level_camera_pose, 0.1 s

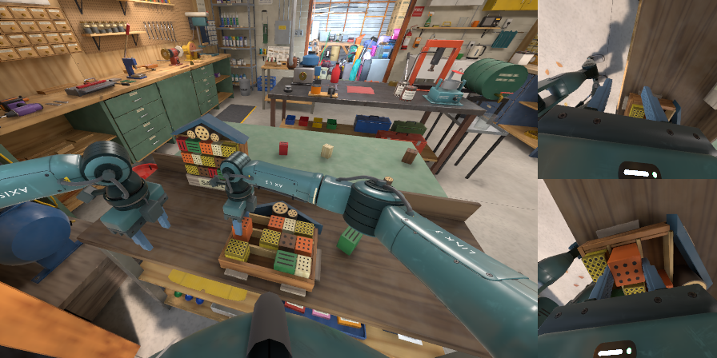R -82 479 356, -1 100 -6, 27 7 96, 48. L -271 392 263, 0 100 1, 26 -1 96, 52. Base. Head 0 40. Camera 582, 0 64 77, 100 0 0
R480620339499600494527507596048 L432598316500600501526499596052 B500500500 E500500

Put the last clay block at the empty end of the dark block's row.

R479621339499600494527506596038
